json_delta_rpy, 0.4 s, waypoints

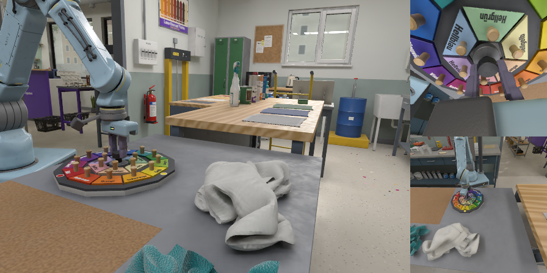R 476 -140 58, 1 0 -100, 83 -56 1, 29. Base. Camera 734 -825 268, -2 97 -23, 100 3 3

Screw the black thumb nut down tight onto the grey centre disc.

{"arm": {"position": {"x": 0.9, "y": 2.2, "z": -1.0}, "rotation": {"roll": 0.3, "pitch": 0.4, "yaw": -11.8}, "grip": 0.33}}
